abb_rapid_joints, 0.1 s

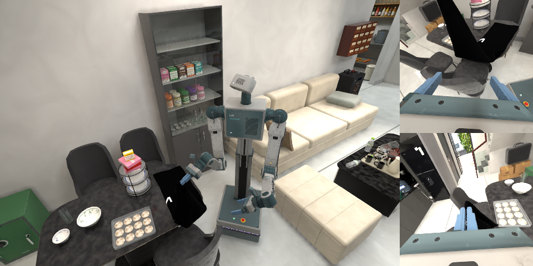R joints 28 -12 113 -44 -73 32, 686 -296 1260, 77 -55 -33, -62 -75 -21, 3. L joints 35 -5 78 54 -102 -90, 665 28 1099, 1 -83 -56, -94 19 -29, 110. Torso joints 915. Camera 1448 114 2162, -79 -28 -55, -28 96 -8
T_ROB_R: MoveAbsJ [27.7,-11.5,112.6,-43.9,-73.2,31.6], vmax, fine, tool0;
T_ROB_R: g_MoveTo 2.6;
T_ROB_L: MoveAbsJ [35.2,-4.6,78.4,53.5,-101.9,-89.9], vmax, fine, tool0;
T_ROB_L: g_MoveTo 110.0;
Set_torso [915.4];

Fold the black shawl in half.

T_ROB_R: MoveAbsJ [25.6,-11.9,109.0,-51.8,-62.9,32.8], vmax, fine, tool0;
T_ROB_R: g_MoveTo 0.4;
